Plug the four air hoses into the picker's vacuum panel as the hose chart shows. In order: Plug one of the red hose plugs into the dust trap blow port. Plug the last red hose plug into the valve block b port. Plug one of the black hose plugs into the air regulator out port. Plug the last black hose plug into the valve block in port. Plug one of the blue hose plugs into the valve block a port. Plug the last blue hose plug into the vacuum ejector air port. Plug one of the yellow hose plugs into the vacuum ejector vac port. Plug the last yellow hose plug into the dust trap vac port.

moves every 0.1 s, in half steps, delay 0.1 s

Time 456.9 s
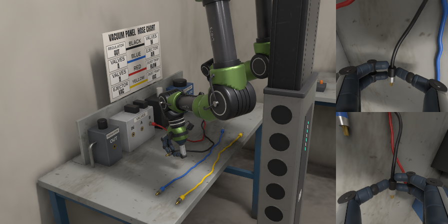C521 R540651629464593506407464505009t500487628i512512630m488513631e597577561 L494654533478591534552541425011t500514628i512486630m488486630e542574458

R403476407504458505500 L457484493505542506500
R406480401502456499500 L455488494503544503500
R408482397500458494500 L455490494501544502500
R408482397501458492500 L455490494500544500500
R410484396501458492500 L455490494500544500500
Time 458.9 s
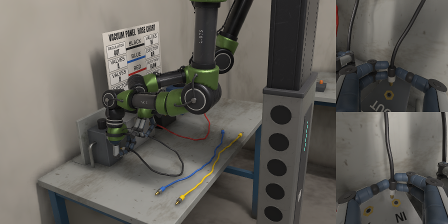C521 R466650559489598482448479417009t500487628i512512630m488514631e546570569 L450650534524589538453545424010t500514628i512486630m488486630e521578485

hold
Rt500504498i500497498m500495498
R504498502500500500500
hold
Ri500496498
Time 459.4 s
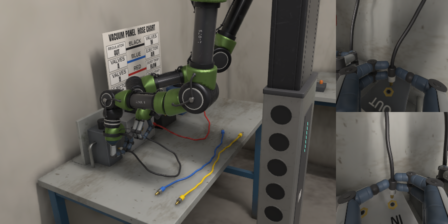C521 R466650559489598482448479417009t500487628i512513630m488514631e545569569 L450650534523590538452544424011t500514628i512486630m488486630e521578485

hold
R504498502 L504498502
hold
hold
hold
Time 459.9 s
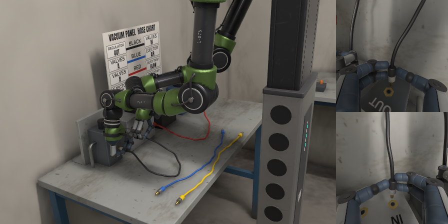C521 R466650559489598482448479417009t500487628i512513630m488514631e546569569 L450650534523590538452544424011t500514628i512486630m488486630e521578485

hold
R497500505503494503500 L494498508500504500500
R494500511504488505500 L485498516501506502500
R492500515504484507500 L480496520501508504500
R490500516505482509500 L480496517
R488500516504486507500 L483496514
